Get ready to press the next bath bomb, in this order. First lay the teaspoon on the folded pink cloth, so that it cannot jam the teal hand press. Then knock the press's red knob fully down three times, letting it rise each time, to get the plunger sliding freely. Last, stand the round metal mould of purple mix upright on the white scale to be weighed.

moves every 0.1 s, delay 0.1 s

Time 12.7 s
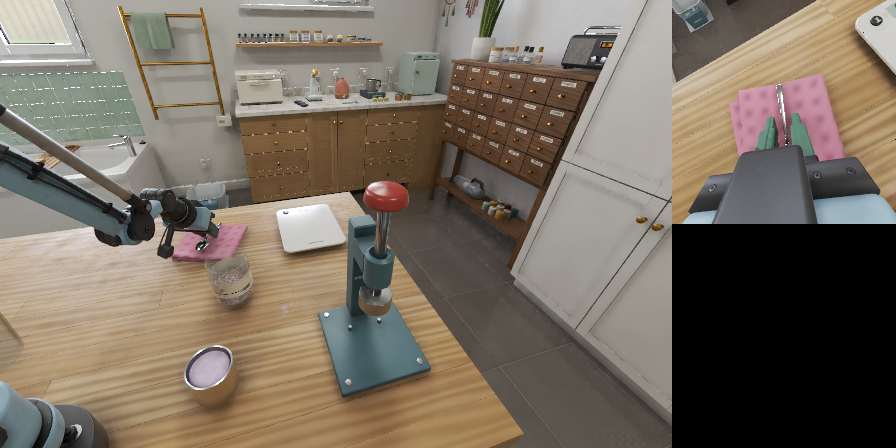C534 R414614410505579561600500491026

hold
hold
hold
hold
R499489496
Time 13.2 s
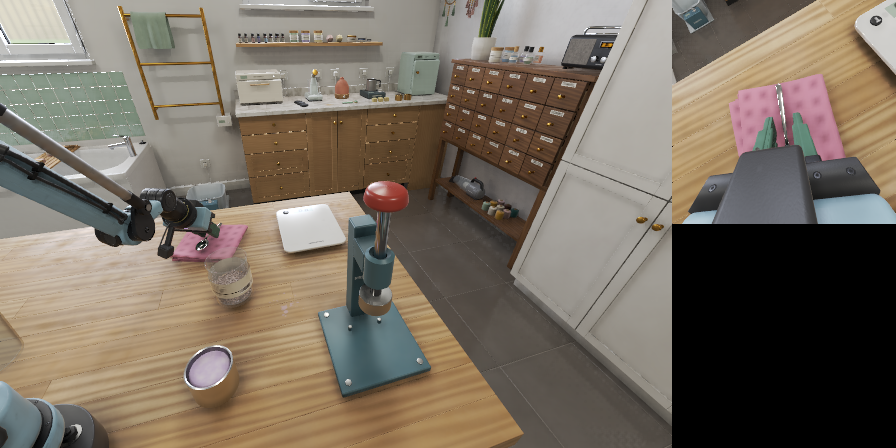C534 R414614410505579561600500491026

R500478492500501500474
R505467487499503500500
R512460484499505500500
R520456481498508500500
R526457479498510500500
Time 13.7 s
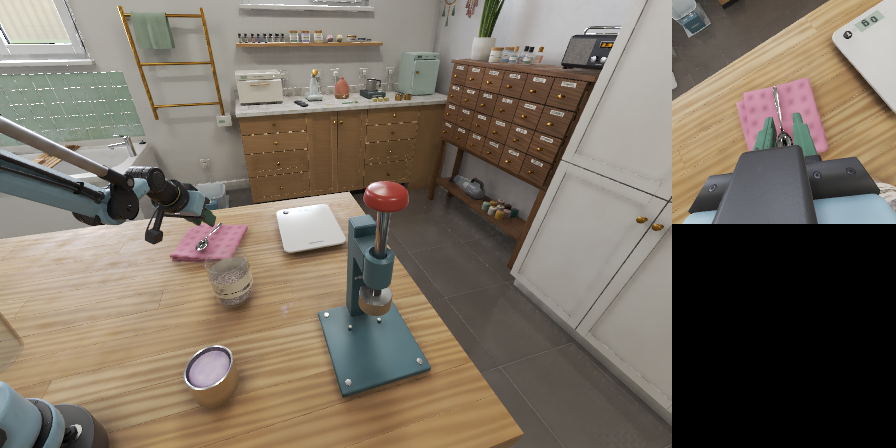C534 R419596403510580559599500484015

R530459478498511501500
R531461478498512501500
R533461477498512500500
R535462477498512500500
R536464476498512501500
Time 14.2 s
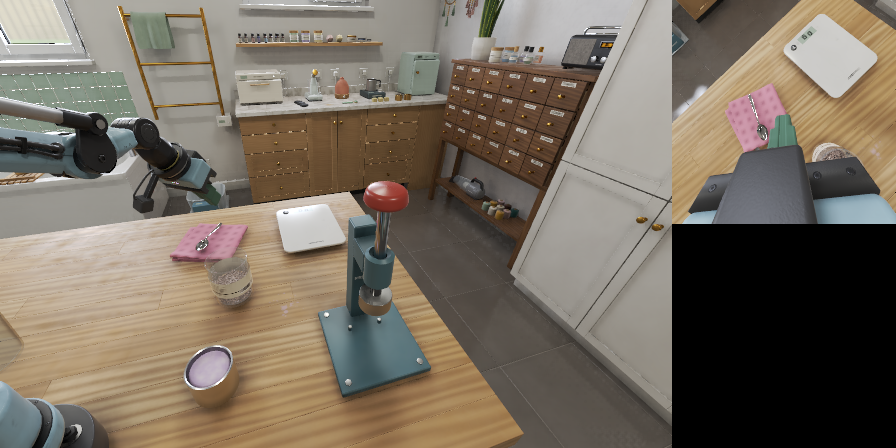C534 R435575390520583553593500464000

R537465475497512501500
R537467475497511500500
R538468475498511500500
R539469474498512501500
R539470474498512501500
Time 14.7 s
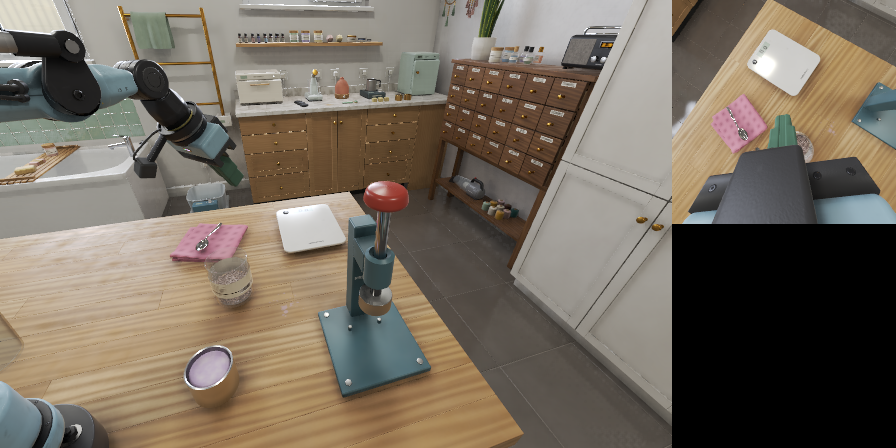C534 R455557377528585544584500446000

R540472474498511501500
R540473473498511501500
R541474472498512501500
R541476472498512501500
R541478472498511501500
